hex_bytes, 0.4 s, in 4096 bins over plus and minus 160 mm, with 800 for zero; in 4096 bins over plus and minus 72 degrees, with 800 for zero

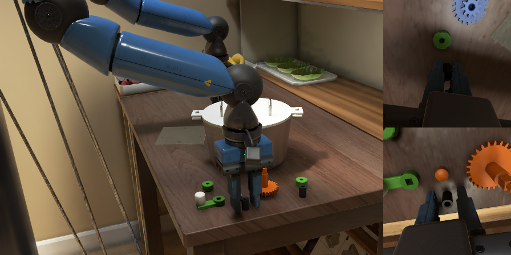R 67 430 714, 0 100 -1, 96 0 26, 28. L 49 408 1215, 0 100 0, -97 0 -25, 13. Base. Camera 447, -3 36 93, 100 8 0

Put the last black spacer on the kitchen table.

800800800800800800B417F98048F48007FF7F0FFF800800800
